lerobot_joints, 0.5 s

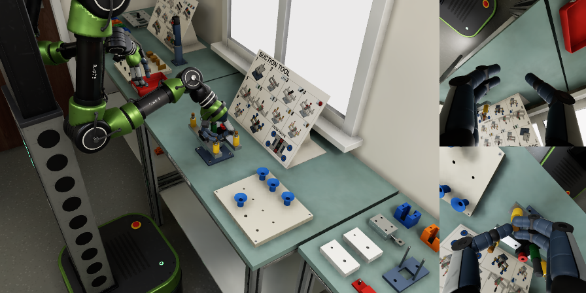R joints -5 -23 124 -38 -75 -124, 370 -274 140, 6 -8 -99, -63 77 -10, 0, tips 0 -8 129, 12 8 130, -12 8 130. L joints -36 -34 137 -46 -83 -97, 318 164 188, 26 -6 -96, 68 72 14, 42, tips 0 30 145, 12 -29 146, -12 -29 146. Torso joints 763. Base. Camera -213 -1152 970, 43 64 -63, 83 -56 -1
{"right_j1.pos": -4.7, "right_j2.pos": -22.8, "right_j3.pos": 124.2, "right_j4.pos": -37.8, "right_j5.pos": -75.0, "right_j6.pos": -123.6, "right_grip.pos": 0, "right_thumb_x.pos": 0.0, "right_thumb_y.pos": -8.4, "right_thumb_z.pos": 128.5, "right_index_x.pos": 11.5, "right_index_y.pos": 8.1, "right_index_z.pos": 129.9, "right_middle_x.pos": -11.5, "right_middle_y.pos": 8.1, "right_middle_z.pos": 130.3, "left_j1.pos": -35.6, "left_j2.pos": -34.2, "left_j3.pos": 137.2, "left_j4.pos": -45.7, "left_j5.pos": -83.0, "left_j6.pos": -96.7, "left_grip.pos": 33, "left_thumb_x.pos": 0.0, "left_thumb_y.pos": 30.1, "left_thumb_z.pos": 145.4, "left_index_x.pos": 11.5, "left_index_y.pos": -28.6, "left_index_z.pos": 146.4, "left_middle_x.pos": -11.5, "left_middle_y.pos": -28.6, "left_middle_z.pos": 146.4, "t1.pos": 762.7, "forward.pos": 0.0, "left.pos": 0.0, "turn_left.pos": 0.0}

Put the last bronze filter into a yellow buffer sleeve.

{"right_j1.pos": -4.5, "right_j2.pos": -22.9, "right_j3.pos": 123.3, "right_j4.pos": -37.9, "right_j5.pos": -74.0, "right_j6.pos": -123.1, "right_grip.pos": 0, "right_thumb_x.pos": 0.0, "right_thumb_y.pos": -6.3, "right_thumb_z.pos": 127.5, "right_index_x.pos": 11.5, "right_index_y.pos": 6.8, "right_index_z.pos": 129.1, "right_middle_x.pos": -11.5, "right_middle_y.pos": 6.4, "right_middle_z.pos": 128.7, "left_j1.pos": -35.7, "left_j2.pos": -34.2, "left_j3.pos": 137.2, "left_j4.pos": -45.7, "left_j5.pos": -83.0, "left_j6.pos": -96.7, "left_grip.pos": 33, "left_thumb_x.pos": 0.0, "left_thumb_y.pos": 29.8, "left_thumb_z.pos": 145.4, "left_index_x.pos": 11.5, "left_index_y.pos": -28.1, "left_index_z.pos": 146.3, "left_middle_x.pos": -11.5, "left_middle_y.pos": -28.0, "left_middle_z.pos": 146.3, "t1.pos": 762.7, "forward.pos": 0.0, "left.pos": 0.0, "turn_left.pos": 0.0}
